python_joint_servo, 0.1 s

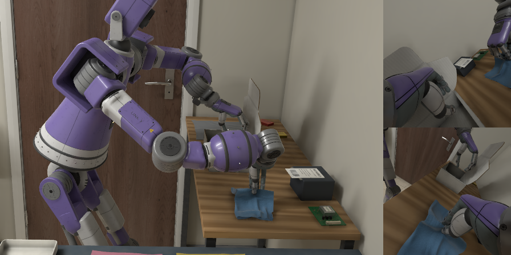R joints 73 22 -42 63 81 -89 -74, 541 -99 59, 0 -1 -100, -16 99 -1, 0, tips 14 37 125, 21 49 125, 4 49 126, -13 47 121. L joints 93 61 -93 139 19 -78 87, 451 160 143, 25 0 -97, -97 1 -25, 34, tips 15 -22 124, 21 -71 125, 4 -71 125, -13 -72 122. Torso joints 475. Base. Camera 539 -1510 748, -14 93 -33, 98 17 6
right.servo_j([1.283, 0.384, -0.732, 1.107, 1.406, -1.550, -1.292])
right.gripper.move(0.000)
right.move_thumb(0.014, 0.037, 0.125)
right.move_index(0.021, 0.049, 0.125)
right.move_middle(0.004, 0.049, 0.126)
right.move_ring(-0.013, 0.047, 0.121)
left.servo_j([1.631, 1.065, -1.617, 2.422, 0.340, -1.354, 1.514])
left.gripper.move(0.034)
left.move_thumb(0.015, -0.022, 0.124)
left.move_index(0.021, -0.071, 0.125)
left.move_middle(0.004, -0.071, 0.125)
left.move_ring(-0.013, -0.072, 0.122)
torso.move(0.475)
base.move(0.000, 0.000, 0.000)

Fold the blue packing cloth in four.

right.servo_j([1.304, 0.397, -0.715, 1.140, 1.428, -1.590, -1.254])
right.move_thumb(0.017, 0.057, 0.118)
right.move_index(0.020, 0.038, 0.121)
right.move_middle(0.004, 0.044, 0.123)
right.move_ring(-0.013, 0.046, 0.121)
left.move_index(0.021, -0.070, 0.125)
left.move_middle(0.004, -0.072, 0.125)
